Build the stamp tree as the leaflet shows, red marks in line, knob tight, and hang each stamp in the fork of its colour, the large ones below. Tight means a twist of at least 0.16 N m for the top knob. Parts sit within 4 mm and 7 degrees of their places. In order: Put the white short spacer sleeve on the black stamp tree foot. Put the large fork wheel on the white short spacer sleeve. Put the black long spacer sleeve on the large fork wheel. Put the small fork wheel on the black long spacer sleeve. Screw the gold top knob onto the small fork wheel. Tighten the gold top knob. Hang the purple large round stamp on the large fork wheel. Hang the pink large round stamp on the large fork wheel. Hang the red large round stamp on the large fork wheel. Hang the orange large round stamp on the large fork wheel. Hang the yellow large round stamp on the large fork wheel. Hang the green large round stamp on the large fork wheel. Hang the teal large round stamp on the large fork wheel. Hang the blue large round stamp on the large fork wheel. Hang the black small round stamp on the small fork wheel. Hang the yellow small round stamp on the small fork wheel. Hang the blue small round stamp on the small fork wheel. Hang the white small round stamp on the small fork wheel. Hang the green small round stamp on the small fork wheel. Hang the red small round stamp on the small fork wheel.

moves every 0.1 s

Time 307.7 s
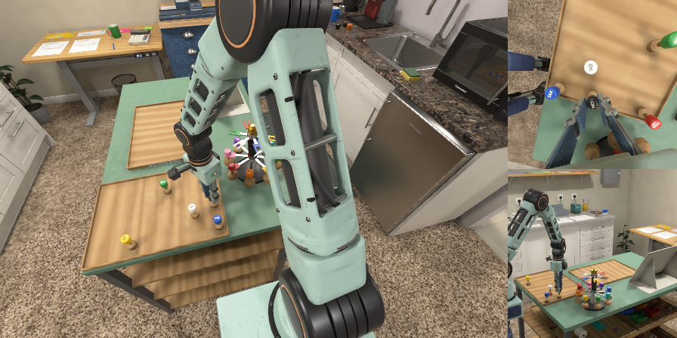C549 R463654355500600500427501568024e503515318 E485550

R501477500
R503471500
R502463501
R500457502
R501455503
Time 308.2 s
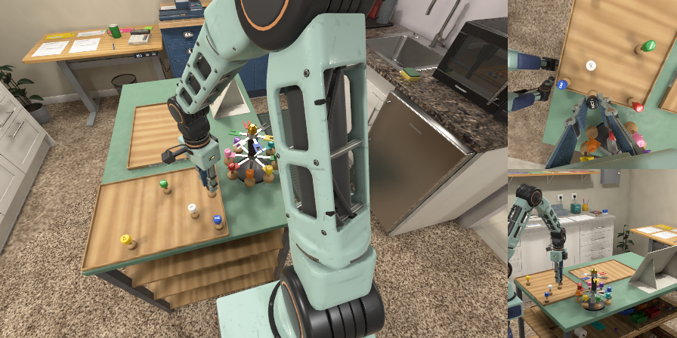C549 R464636356500600500427500568024e510508309 E485550

R505457505
R511460508
R516463513
R517466516
R518467517
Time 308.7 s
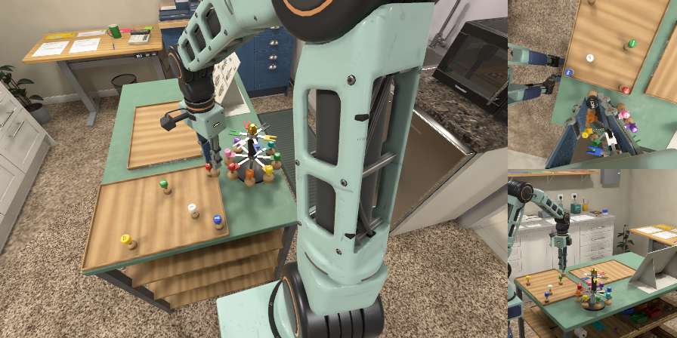C549 R470614361500600500427500568024e516502299 E485550

R521467519
R525470520500501500500
R530479521
R534487522500500500500
R536491525
